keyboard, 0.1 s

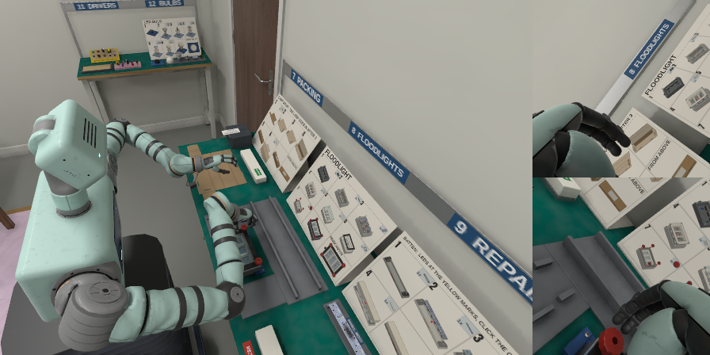R -50 863 682, 0 100 0, 86 0 51, 37, tips 12 15 104, 17 64 106, 3 64 105. L -111 753 885, 71 64 29, -65 76 -8, 37, tips 13 -14 105, 18 -63 105, 3 -64 105. Base. Camera 920, 3 67 74, 100 -4 0

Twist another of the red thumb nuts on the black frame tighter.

R> r6 x1 L> x1
